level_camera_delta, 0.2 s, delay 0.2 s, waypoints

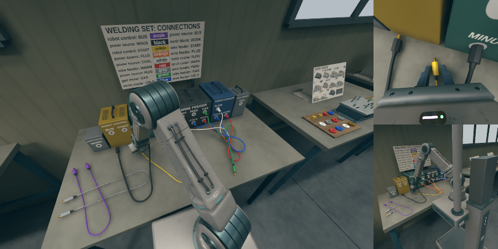R -291 664 512, -34 86 38, 74 0 67, 29. Base. Camera 681, 0 67 74, 100 0 0

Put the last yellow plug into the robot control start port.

R500500500500502500471 B500500500
